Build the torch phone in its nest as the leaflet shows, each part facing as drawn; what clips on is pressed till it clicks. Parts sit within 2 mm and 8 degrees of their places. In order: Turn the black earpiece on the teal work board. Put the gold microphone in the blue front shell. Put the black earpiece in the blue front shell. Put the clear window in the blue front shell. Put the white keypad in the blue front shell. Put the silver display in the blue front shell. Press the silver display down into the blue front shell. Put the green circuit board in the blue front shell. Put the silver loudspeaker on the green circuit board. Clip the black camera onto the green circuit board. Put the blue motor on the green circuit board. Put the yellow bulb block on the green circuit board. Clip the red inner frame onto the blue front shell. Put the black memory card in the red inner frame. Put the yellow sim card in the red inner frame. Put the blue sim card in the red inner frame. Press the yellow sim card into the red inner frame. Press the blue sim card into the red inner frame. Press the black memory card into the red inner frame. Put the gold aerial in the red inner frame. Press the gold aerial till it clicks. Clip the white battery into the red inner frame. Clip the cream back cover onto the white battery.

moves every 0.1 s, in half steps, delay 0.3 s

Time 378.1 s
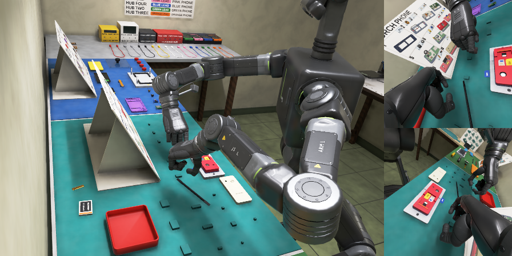C528 R507650487509599505538501408015t517526607i517568608m506543574r490540566l479539559e532596572 L512640441500600505585502448006t518468607i518437607m506457574r490460566l479461560e563589359

R532512466503500494500e493504471 L512488428496536502500
R532514462504498496500e493504471 L511490436496532502500
R528516462502498496500e494508468 L506492463498518502500
R526520467502500496500
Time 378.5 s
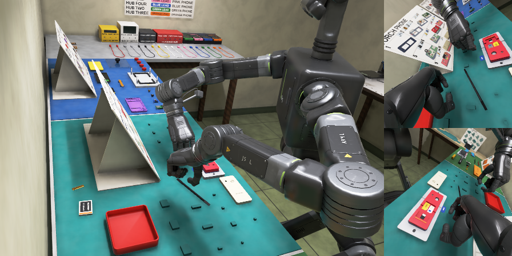C528 R514653480516598508538501408015t517526607i517568608m506543574r490540566l479539559e531598566 L513637427500600503570502429006t518468607i518437607m506457574r490460566l479461560e575577354

R521528475 L500498502500502500500
R516532484
R509522493 L502498502
hold
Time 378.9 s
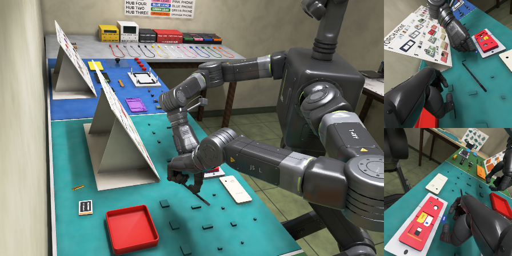C528 R520656473519598510539502408015t517526607i517568608m506543574r490540566l479539559e530600560 L513636420499600502562502422006t518468607i518437607m506457574r490460566l479461560e582572353

hold
hold
R500504504
R498510504
R498512502
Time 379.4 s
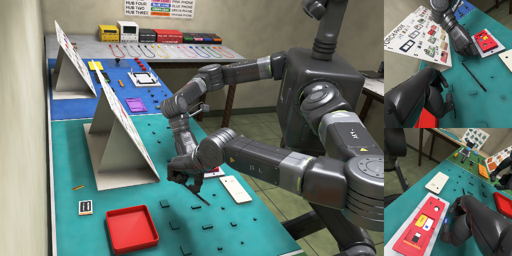C528 R521660471519598510539502408015t517526607i517568608m506543574r490540566l479539559e531602559 L514636420499600502562502421006t518468607i518437607m506457574r490460566l479461560e582572353

R500510502
hold
R500500502
hold
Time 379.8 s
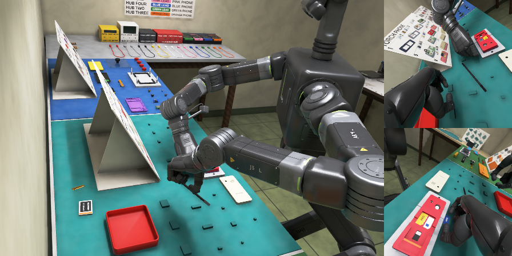C528 R521662471519598510539502408015t517526607i517568608m506543574r490540566l479539559e531603558 L514636420499600502562502421006t518468607i518437607m506457574r490460566l479461560e582572353

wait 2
R502500502
R502502502
hold
R500502502
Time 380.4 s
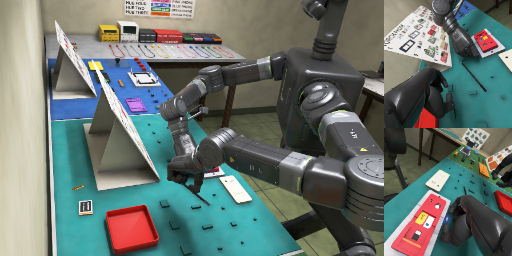C528 R521663471519598510539502408015t517526607i517568608m506543574r490540566l479539559e531604558 L514636420499600502562502421006t518468607i518437607m506457574r490460566l479461560e582572353

R500502502
hold
R500502502
hold
hold
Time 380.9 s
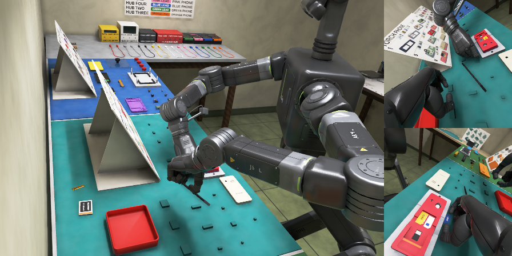C528 R521664471519598510539502408015t517525607i517568608m506543574r490540566l479539559e532604558 L514636420499600502562502421006t518468607i518437607m506457574r490460566l479461560e582572353

hold
Rt500505500i501495500
hold
R502500502
Rt500503500i500495500
Rt500499499i500499499
R502502502t500500499i500498499m500500498r500500498l500500499
Rm500500497r500500497l500500498
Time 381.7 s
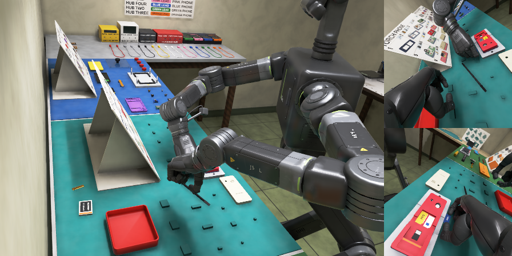C528 R521664471519598510539502408011t518528607i518564608m506543574r490540566l479539559e532604558 L514636420499600502562502421006t518468607i518437607m506457574r490460566l479461560e582572353

Rt500502500i500498500m500500497
Rm500500497r500501498l500500498
hold
hold
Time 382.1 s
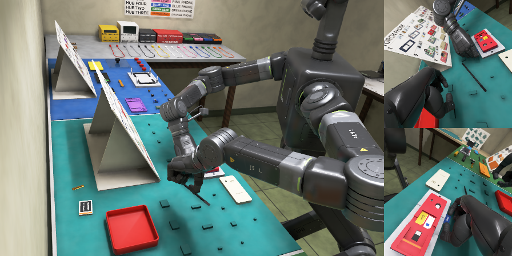C528 R521664471519598510539502408011t517528606i518564607m506543572r490540564l479539558e532604558 L514636420499600502562502421006t518468607i518437607m506457574r490460566l479461560e582572353

R500500502
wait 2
R502498502
R500496502
R500494502
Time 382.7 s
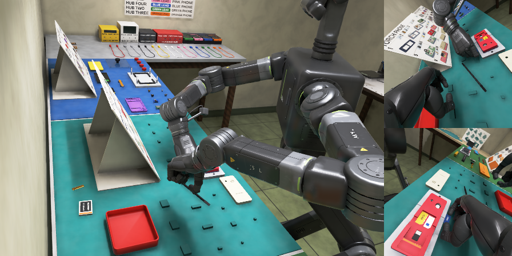C528 R521664471519598510539502408010t517528607i518564608m506543569r490541562l479539556e532604558 L514636420499600502562502421006t518468607i518437607m506457574r490460566l479461560e582572353

R500492502
R502492502
R500494502
R500496500
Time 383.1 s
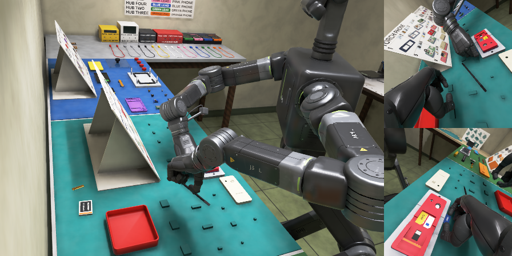C528 R521663471519598510539502408010t517528607i518564608m506543569r490541562l479539556e531604558 L514636420499600502562502421006t518468607i518437607m506457574r490460566l479461560e582572353

hold
hold
hold
R500486502
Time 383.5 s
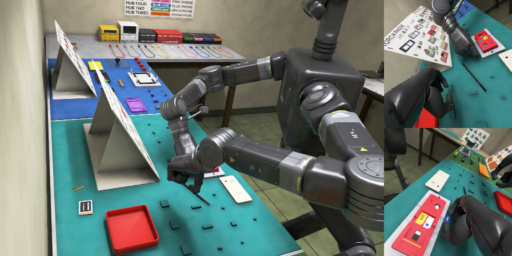C528 R521662471519598510539502408010t517528607i518564608m506543569r490541562l479539556e531604558 L514636420499600502562502421006t518468607i518437607m506457574r490460566l479461560e582572353

R500476504
R503470508500498500500
R505472511
R508476517500496500500
R513484521500496500500
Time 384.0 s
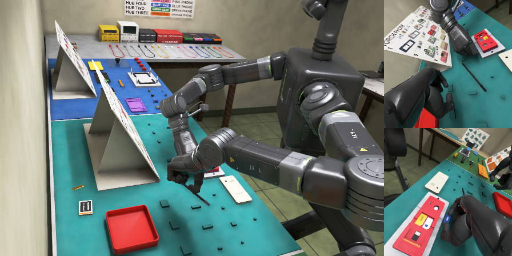C528 R521660471519598510539502408010t517528607i518564608m506543569r490541562l479539556e531603559 L514636420499600502562502421006t518468607i518437607m506457574r490460566l479461560e582572353

R515492524
R515496526500496500500
R517498526
R517500526500496498500
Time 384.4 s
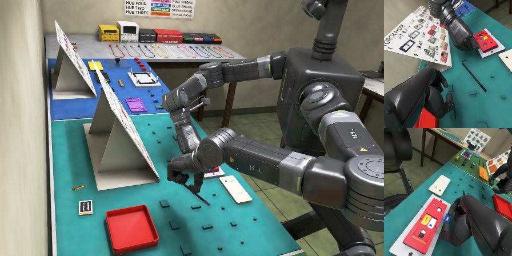C528 R523656475519598510541502409010t517528607i518564608m506543569r490541562l479539556e531601562 L514636420499600502562502421006t518468607i518437607m506457574r490460566l479461560e582572353

R517504526
R513506525
R508504515
R505502507
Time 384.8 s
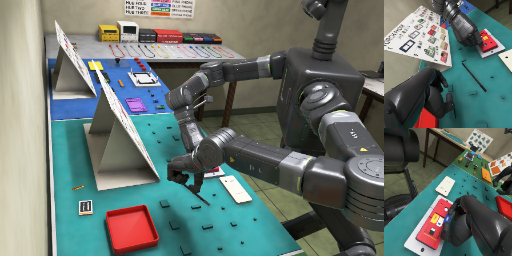C528 R525656479519598511543502410010t517528607i518564608m506543569r490541562l479539556e532601566 L514636420499600502562502421006t518468607i518437607m506457574r490460566l479461560e582572353

hold
hold
hold
R500500502
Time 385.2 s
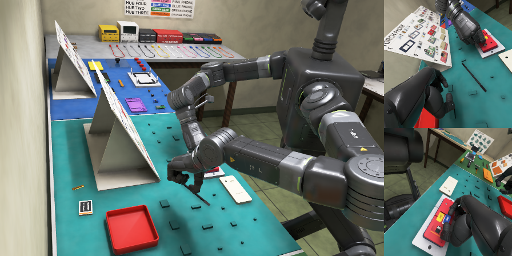C528 R527657482519598511543501410010t517528607i518564608m506543569r490541562l479539556e534602569 L514636420499600502562502421006t518468607i518437607m506457574r490460566l479461560e582572353

R500502502
Re498494500
R502502500
hold
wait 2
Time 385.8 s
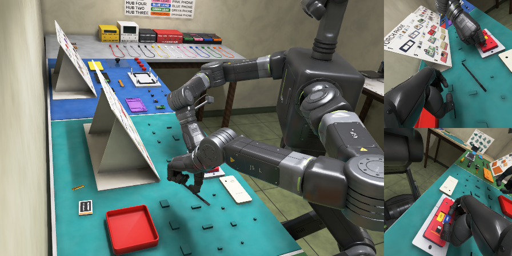C528 R527657482519598511543501410010t517528607i518564608m506543569r490541562l479539556e534602569 L514636420499600502562502421006t518468607i518437607m506457574r490460566l479461560e582572353

R500498504
hold
hold
hold
Rt500501499i500499499
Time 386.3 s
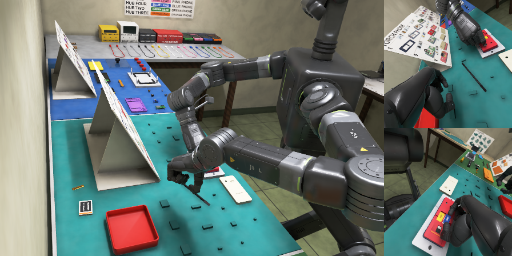C528 R527658482519598511543501410010t517528607i518564608m506543569r490541562l479539556e533602569 L514636420499600502562502421006t518468607i518437607m506457574r490460566l479461560e582572353

Rt500499500i500499500
Ri500501500
Rt500498500i500502500
Rt500497500i500505500m500500501
Rt500498500m500500503r500500502l500500502
hold
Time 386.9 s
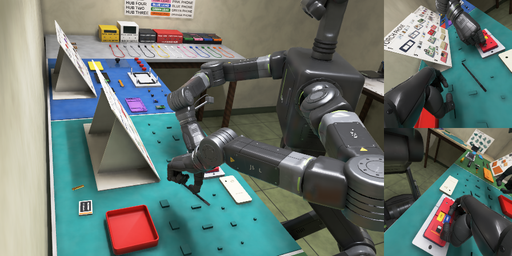C528 R527657482519598511543501410011t517528607i518564608m506543569r490541562l479539556e534602570 L514636420499600502562502421006t518468607i518437607m506457574r490460566l479461560e582572353

Rm500500503
R502490504494502503500m500500502r500500502l500500502
R505474505486504502500i500499500
R505468511476504503500m500500501r500499501
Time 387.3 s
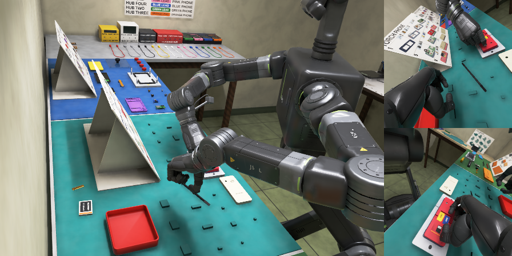C528 R527657482519598511543501410016t517525607i518568608m506543571r490541563l479539557e534602570 L514636420499600502562502421006t518468607i518437607m506457574r490460566l479461560e582572353

R506474513468506504500r500499501
R506482513466508504500
R506486513464508502500
R507486511464506502500
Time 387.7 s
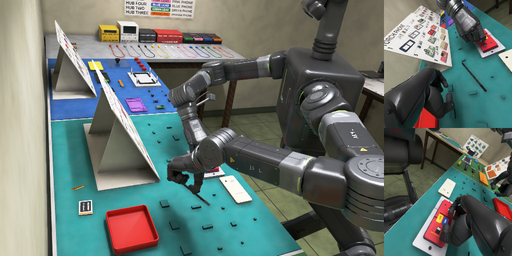C528 R528654482518598502542494409016t517525607i518568608m506543574r490541566l479539560e536602574 L514636420499600502562502421006t518468607i518437607m506457574r490460566l479461560e582572353

R508486513464506502500
R505490511472506501500
hold
hold
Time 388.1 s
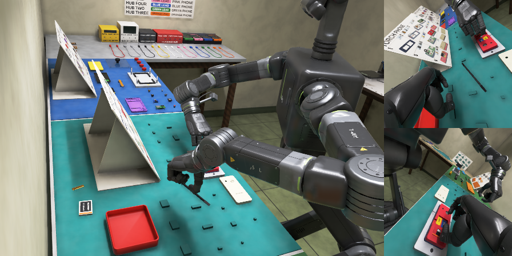C528 R528650482515597480538476411015t517525607i518568608m506543574r491540566l479539560e544609584 L514636420499600502562502421006t518468607i518437607m506457574r490460566l479461560e582572353

R500498500
R500498502500500500500
Rt500501500i499501500
Rt513507502i499508503m500500506r500500501
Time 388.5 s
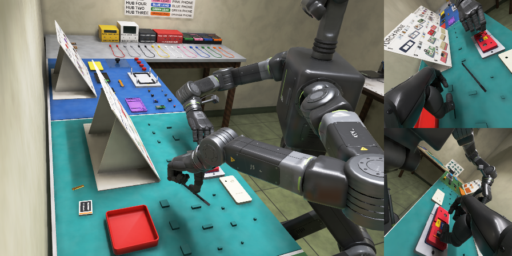C528 R529648482513593465536463414015t517525607i518568608m506543574r491540566l479539560e549613588 L514636420499600502562502421006t518468607i518437607m506457574r490460566l479461560e582572352

Rt535523500i500534509m498510531r499499515l500499506
Rt546542490i504557502m497553551r496525547l497507528
Rt537555475i506563487m498597530r493576548l487542544
Rt510557466i508538486m500599497r493599520l478576524
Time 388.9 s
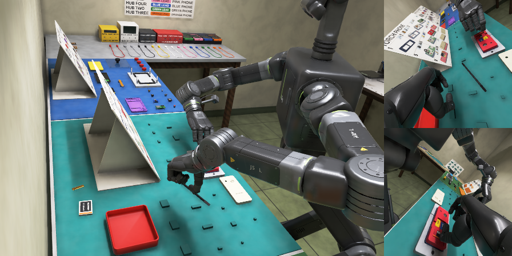C528 R529648483513593465536463414015t520526607i517570609m506543575r491540566l479539560e549613588 L514636420499600502562502421006t518468607i518437607m506457574r490460566l479461560e582572353

Rt492542472i507515490r496579489l483572501 L500498502
Rt489523484i504505495m501514490r499535481l490540486
Rt493505498i499494506m500494504r500509492l500509494
Rt497486510i491465522m499455520r500482511l501496503
